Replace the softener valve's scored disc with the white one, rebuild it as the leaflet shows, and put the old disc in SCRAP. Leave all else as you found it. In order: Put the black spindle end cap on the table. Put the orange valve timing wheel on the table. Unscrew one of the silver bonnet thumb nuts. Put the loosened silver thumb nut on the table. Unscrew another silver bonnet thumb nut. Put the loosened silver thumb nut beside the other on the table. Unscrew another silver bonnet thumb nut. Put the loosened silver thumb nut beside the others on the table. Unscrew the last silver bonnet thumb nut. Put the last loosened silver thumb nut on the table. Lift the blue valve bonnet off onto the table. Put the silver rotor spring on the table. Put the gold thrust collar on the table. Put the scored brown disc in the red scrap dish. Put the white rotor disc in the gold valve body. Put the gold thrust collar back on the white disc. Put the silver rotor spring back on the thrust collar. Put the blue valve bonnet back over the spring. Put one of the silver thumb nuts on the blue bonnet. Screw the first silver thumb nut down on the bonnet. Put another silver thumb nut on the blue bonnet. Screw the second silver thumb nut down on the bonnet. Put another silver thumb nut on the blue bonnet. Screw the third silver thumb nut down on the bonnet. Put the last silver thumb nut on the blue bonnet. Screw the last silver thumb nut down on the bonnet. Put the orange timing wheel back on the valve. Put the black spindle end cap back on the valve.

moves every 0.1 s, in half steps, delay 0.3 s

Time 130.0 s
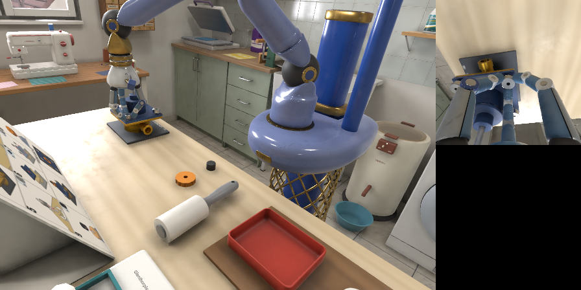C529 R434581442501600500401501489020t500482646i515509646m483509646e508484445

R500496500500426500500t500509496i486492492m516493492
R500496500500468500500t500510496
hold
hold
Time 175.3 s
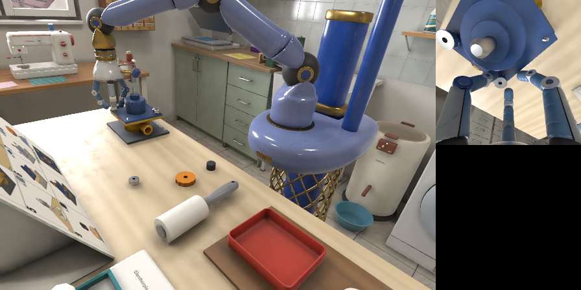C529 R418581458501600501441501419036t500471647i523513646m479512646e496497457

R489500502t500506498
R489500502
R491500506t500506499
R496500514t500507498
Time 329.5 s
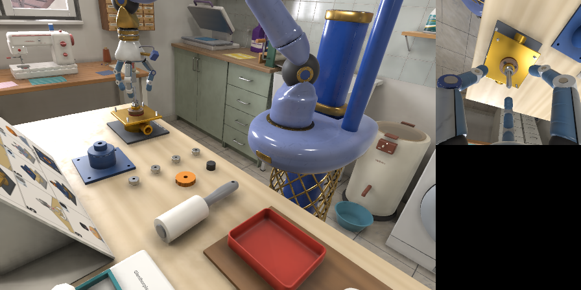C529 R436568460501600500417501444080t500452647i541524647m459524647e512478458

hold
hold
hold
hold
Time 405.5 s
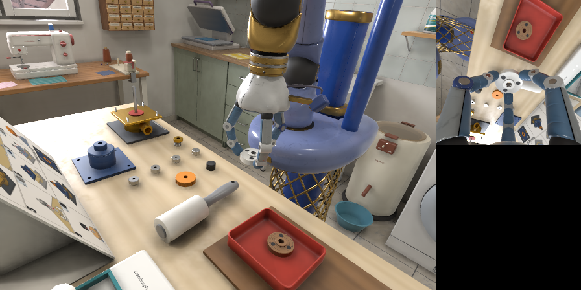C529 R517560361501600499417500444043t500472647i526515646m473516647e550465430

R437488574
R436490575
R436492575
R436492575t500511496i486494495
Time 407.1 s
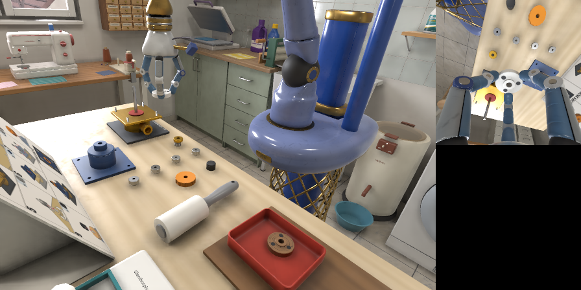C529 R463554427501600500417501444043t500473646i526516646m473515647e536465445

R445498565
R449500558
R456500555
R460498548
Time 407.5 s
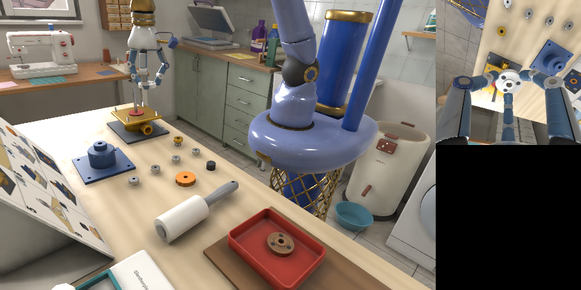C529 R450554443501600500417501444043t500473646i526516646m473516647e526469447

R466500542
R470504536
R477510528
R488514516
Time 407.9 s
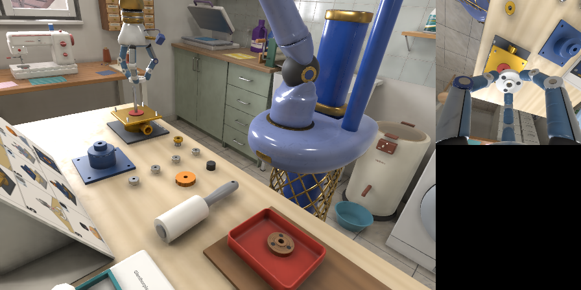C529 R439554455501600500417501444043t500473646i526516646m473516647e518474450

R493516507
R498516503
R499510502
hold
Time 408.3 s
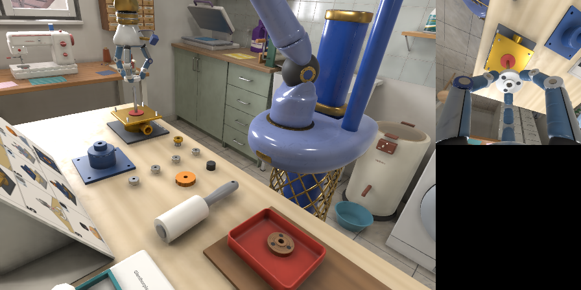C529 R436556459501600500417501444043t500473646i526516646m473516647e515476451

R501500498
hold
hold
hold
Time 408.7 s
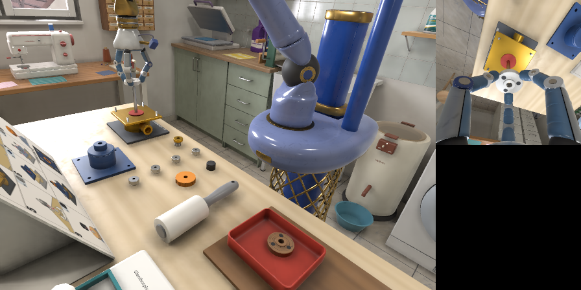C529 R436558459501600500417500444043t500473646i526516646m473516647e515477451

R502500501
R504500500i485494494
R506502502
R504502500
R500504500
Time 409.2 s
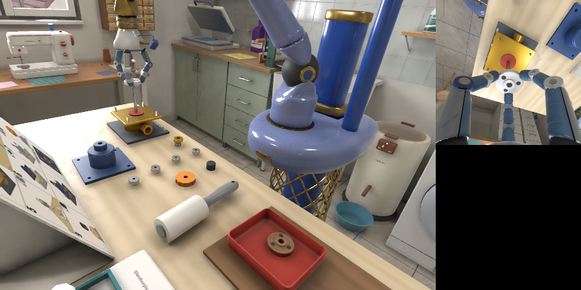C529 R436558459500600500417500444043t500473646i526516646m473516647e515476451

R498504499
R500504500
R500504500
hold
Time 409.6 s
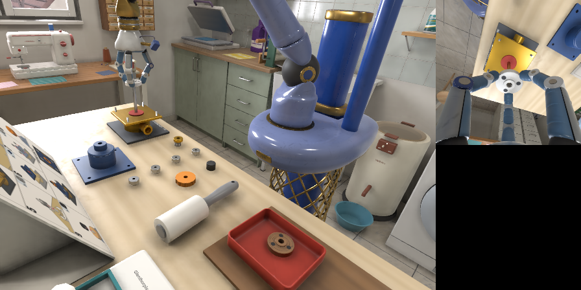C529 R437559459501600500417500444043t500473646i526516646m473516647e515476451

R500504500
hold
R500504500
R500504500
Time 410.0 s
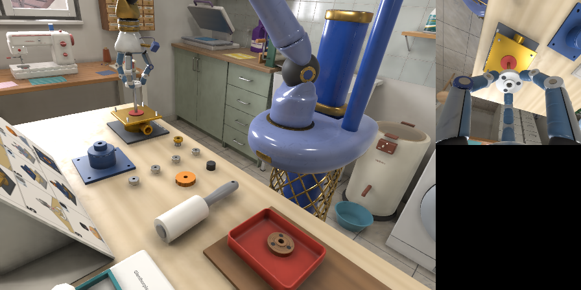C529 R436560459500600500417500444043t500473646i526516646m473516647e515476451

R500504500t500509497m517493494
R502502501
R502504501
R500506500
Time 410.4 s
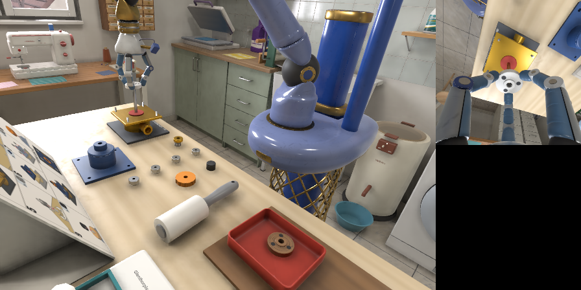C529 R436561459501600500417500444043t500473646i526516646m473516647e514477451

R500508500
R500510500
R500510500
R500510500
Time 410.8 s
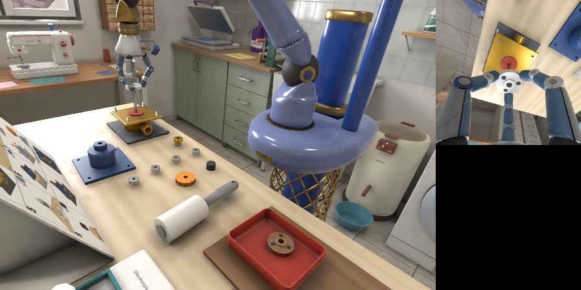C529 R437563459501600500417501444043t500473646i526516646m473516647e514477451

R500510500
R500510500
R500512500
R500512500
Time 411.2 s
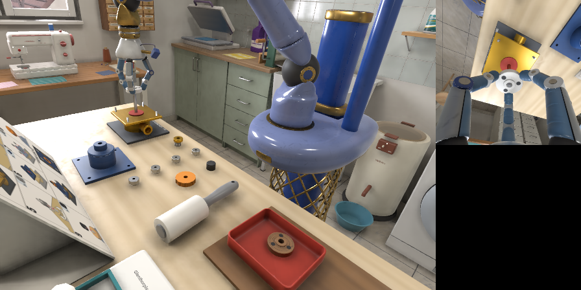C529 R437565459501600500417501444043t500473646i526516646m473516647e514477451

R500510500
R501510498
R501512498
R500512500
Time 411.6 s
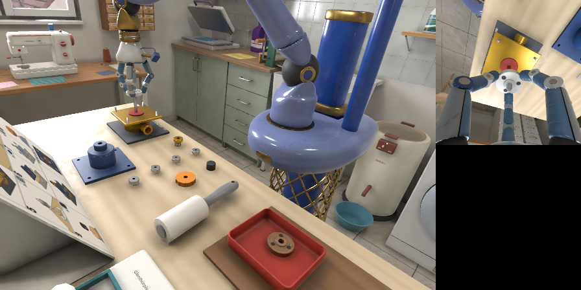C529 R436568459501600500417500444043t500473646i526516646m473516647e513478451

R500510500
R500510500
R500510500
R500510500
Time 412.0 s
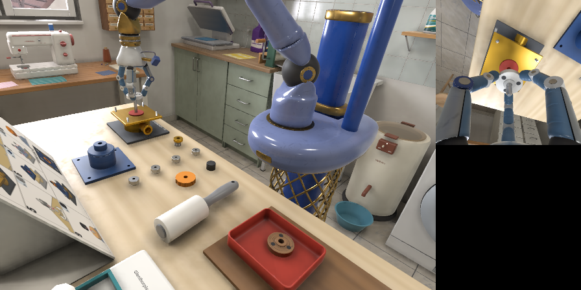C529 R437570459501600500417501444043t500473646i526516646m473516647e512479451

R500510500
R500510500
R500512500
R501512498
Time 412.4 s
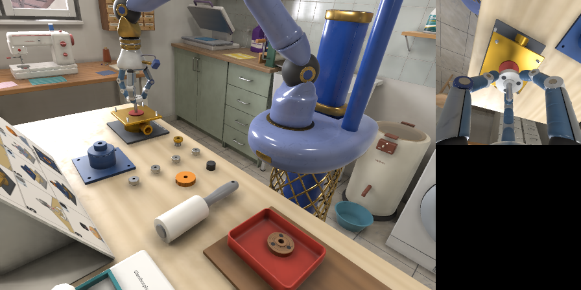C529 R436573459500600500417500444043t500473646i526516646m473516647e511479451

R501510498
R500510500
R500510500
R500510500
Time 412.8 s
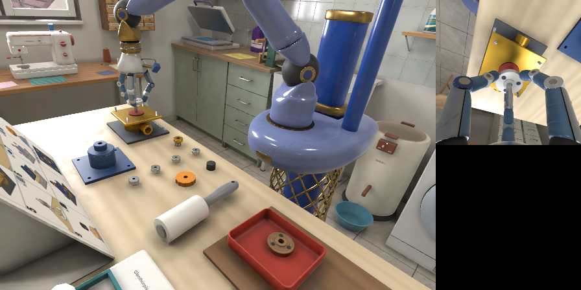C529 R437575459501600500417501444043t500473646i526516646m473516647e511480451

R501510498
R501510498
R500510500
R500512500
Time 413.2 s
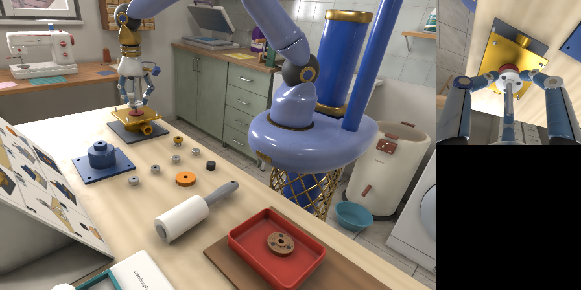C529 R437578459501600500417500444043t500473646i526516646m473516647e510481451

R500512500
R500510500
R500506500
R500504500
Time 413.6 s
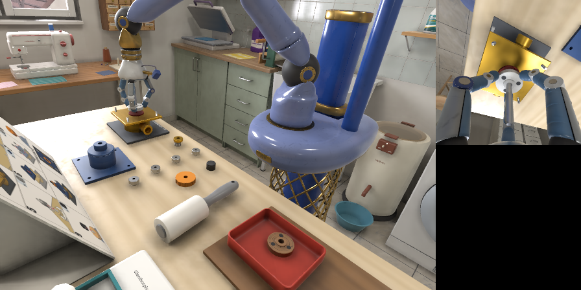C529 R437580459501600500417500444043t500473646i526516646m473516647e509481451

R500504500
R500504500
R500504500t499508498m517494494
hold
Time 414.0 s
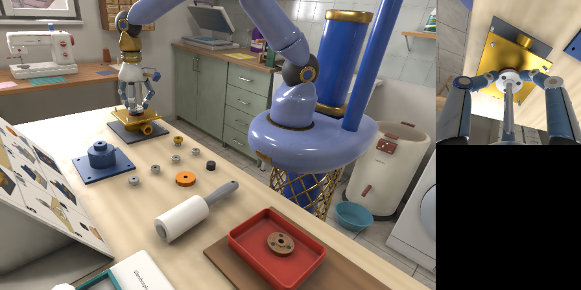C529 R437582459501600500417501444043t500473646i526516646m473516647e508482451

R500502500
R500502500
R500502500
R500502500
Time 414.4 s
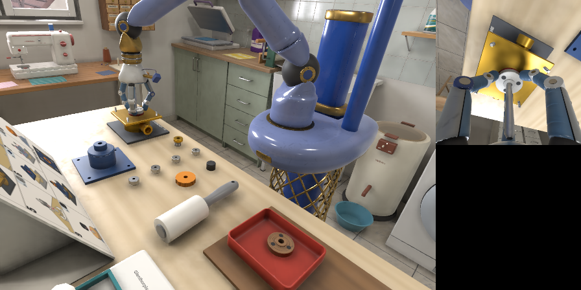C529 R437583459501600500417500444043t500473647i526516646m473516647e508482451

R500504500
hold
R500500500
hold
R500500500
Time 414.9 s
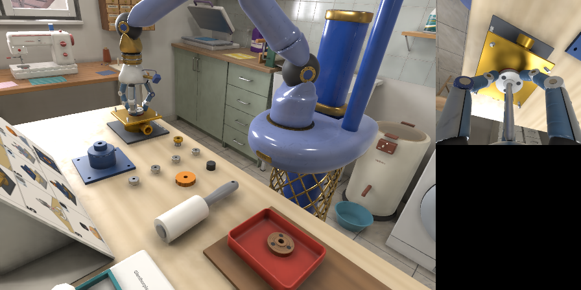C529 R437583459500600500417500444044t500472647i527516646m473516647e508482451

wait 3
Rt499506498i488496496m513495496
Rt500502499i496499499m504498499
Rt500499500i501500500m499500500
Rt500499500i501500500m499501500
Rt500498500i501501500m499501500
Rt500498500i502501500m499501500
Rt500493500i505503500m495503500
Rt500492500i506503500
Rt500494500i503502501m497501500
Ri500500501m500499500
hold
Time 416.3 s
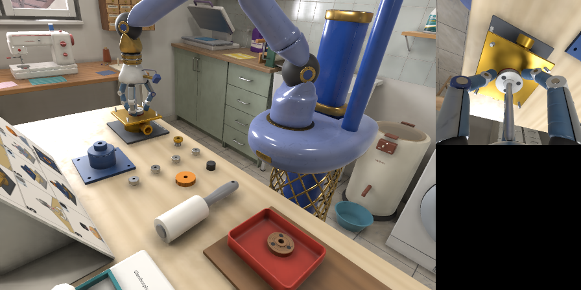C529 R437583459500600500417500444056t500465647i532519646m468519647e508482451

Ri499499500
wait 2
R500494500
R500488500
R500478500
R500470500
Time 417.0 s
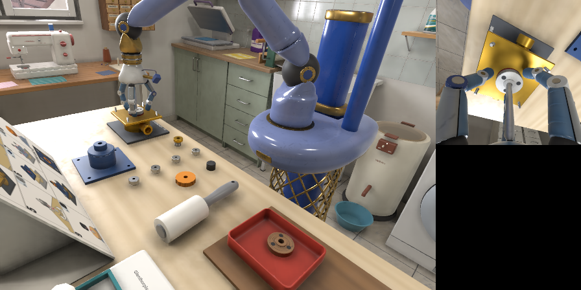C529 R437582459501600500417500444058t500463647i532518647m468518647e508482451

R502458501
R500446500
R500434500
R501428498
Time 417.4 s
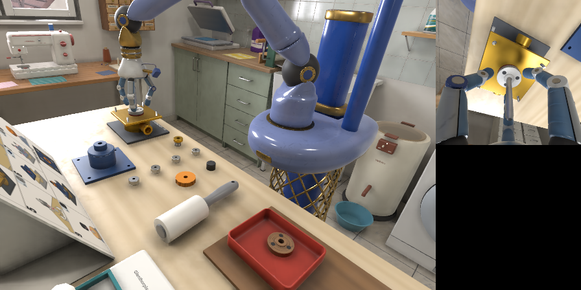C529 R437576459500600500417500444058t500463647i532518647m468518647e510480451

R509430494
R520438487
R542462475
R558486464
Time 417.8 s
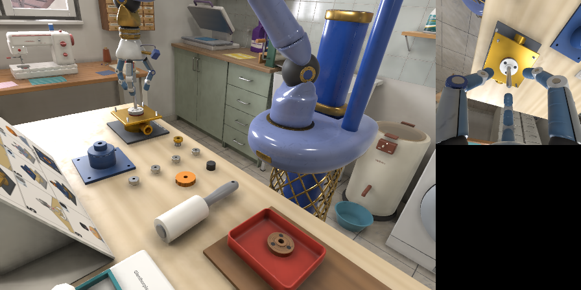C529 R437561459500600500417500444058t500463647i532518647m468518647e515476451

R566498459
R567502457
R567508457
R564518458
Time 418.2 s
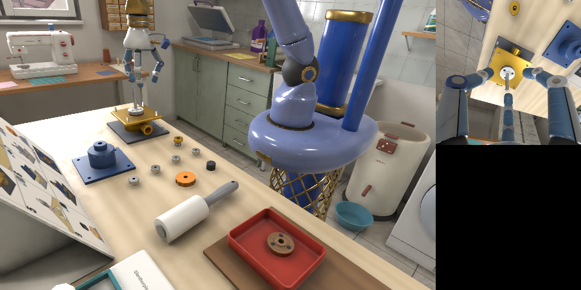C529 R450557451500600500417500444058t500463647i532518647m468518647e526469450

R560532462
R556542464
R549552467
R541558472
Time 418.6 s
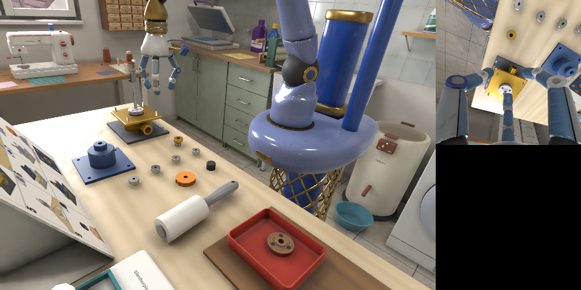C529 R462561443500600500417500444058t500463647i532518647m468518647e536465449

R534564476
R528566482
R519562488
R510556495
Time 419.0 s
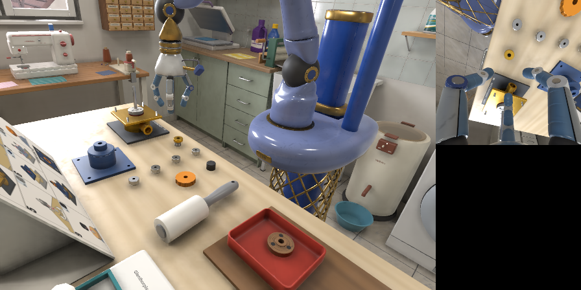C529 R471573437500600500417500444058t500463647i532518647m468518647e537464447

R504546498
R501536498
R502524501
R502514501
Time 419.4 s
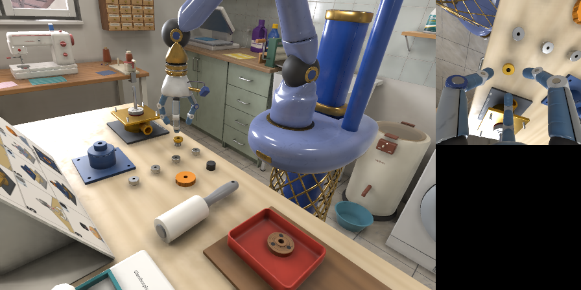C529 R474585435501600500417501444058t500463647i532518647m468518647e532467445

hold
hold
hold
hold
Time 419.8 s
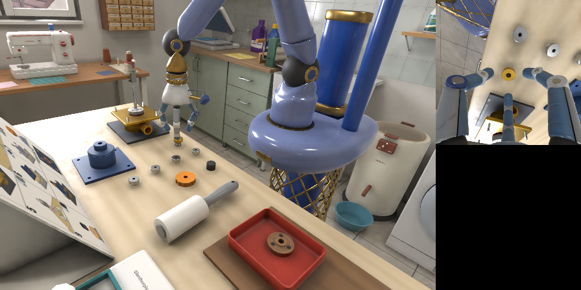C529 R474589435501600500417501444058t500463647i532518647m468518647e530468444

hold
R500504500t500506500i495497500m505497500
R500508500
R500514500t500506500i495497500m505497500
R500518500t500503499i497498499m503498499
R498520499t500507498i492496498m507496498
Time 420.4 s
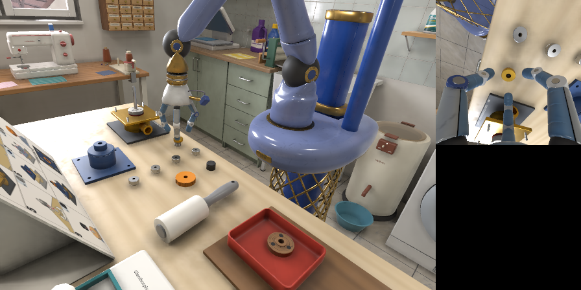C529 R474590435501600500417501444050t500467647i529517647m471517647e529468444

R498520499t500502499i498499499m502499499
R500516500t500505499i494496498m506497498
R502510501t500498501i502501501m498501501
hold
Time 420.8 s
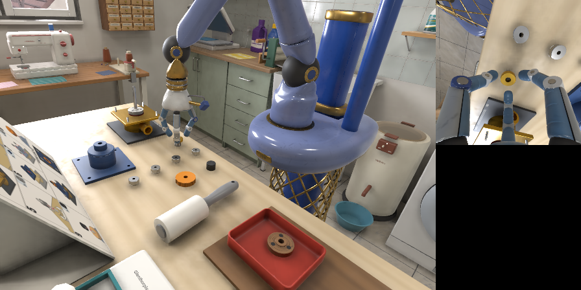C529 R474594435501600500417501444038t500473646i523513646m477513646e526470443

R500502500
hold
hold
hold
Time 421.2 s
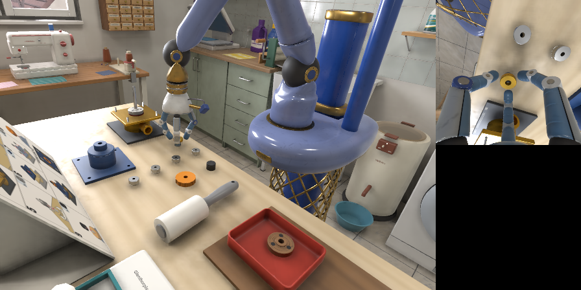C529 R474596435501600500417500444040t500471646i524514646m475514646e526470443

Rt500505500i496498500m504498500
hold
Rt500505500i496498500m504498500
Rt500505500i496497500m504498500
Rt500505500i496497500m504498500
Rt500505500i496497500m504498500
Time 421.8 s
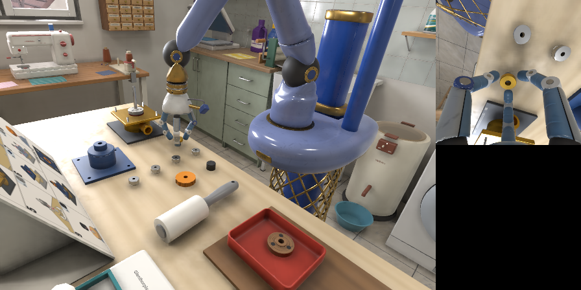C529 R474596435500600500417500444034t500475647i522513647m478513646e526470442

Rt500499500i500500499m504497500
Rt500502499i497499499m502499499
Rt500506498i493496497m505497497
Rt500507497i492495497m506497497
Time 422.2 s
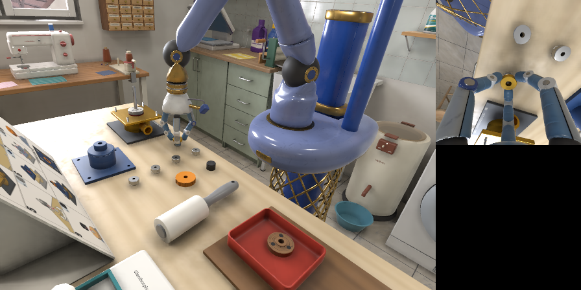C529 R474596435500600500417500444027t500479647i519511647m481511647e526470442

hold
hold
R500494500t500505498
R500488500
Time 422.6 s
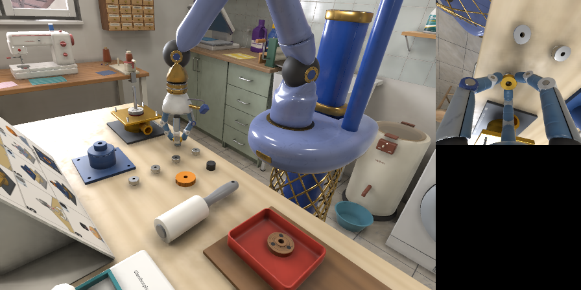C529 R474596435500600500417500444025t500480646i518511647m482510646e526471442

R500478500
R500470500
R500458500
R502448501
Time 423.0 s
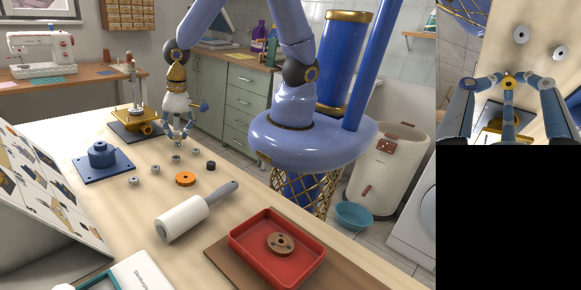C529 R474593435500600500417500444025t500480646i518511647m482510646e527470443

R499438502
R493432503
R486432508t500506498i492494496m508496497
R478436512t500507497i491493495m509495496
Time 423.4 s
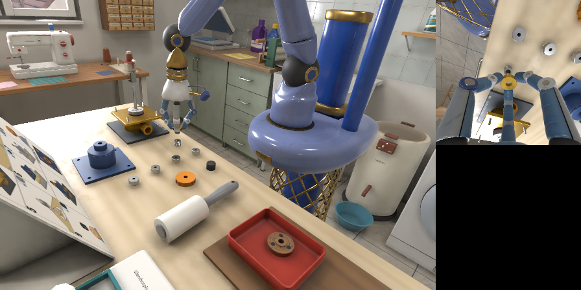C529 R474583435500600500417500444025t500480646i518511647m482510646e534466445

R471442520i490493495
R463446524t500508497
R457452527i490494496
R454456528
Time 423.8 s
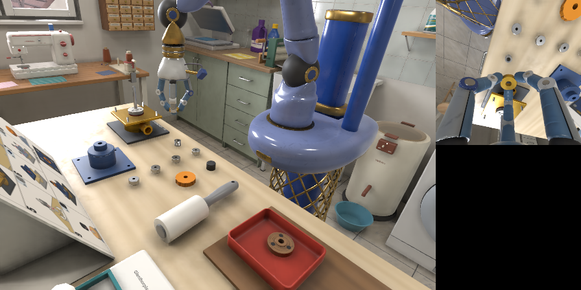C529 R470569438500600500417500444024t500480646i518510646m483510646e539464448

R449462532t500506498i491495497m507496497
R448468533t500505498i493496497m506497497
R444478536t500506498i492495496m507497497
R442488536t500505498i493495497m506497498
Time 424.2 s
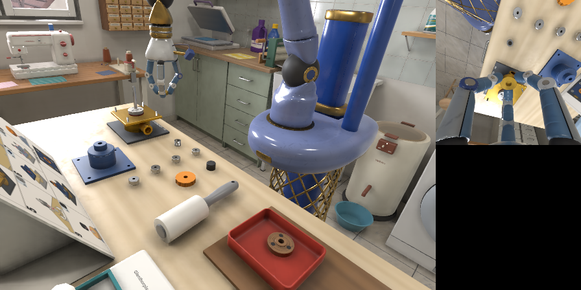C529 R460559444501600500417500444024t500480646i518510647m482510646e535465449

R442494536
R442498536t500506497i492495496m507496497
R445498534t500507497i491494496m508496496
R453500529t500506497i492495496
